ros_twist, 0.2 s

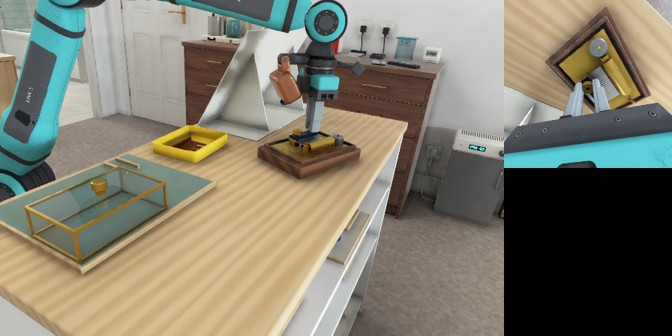R 827 243 74, 0 0 -100, 65 -76 0, 18. Camera 1044 -549 334, -38 82 -42, 90 44 5

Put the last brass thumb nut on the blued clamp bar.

twist: {linear: {x: 0.000, y: 0.000, z: 0.000}, angular: {x: 0.00, y: 0.00, z: 0.00}}
gripper: {position: 0.012}
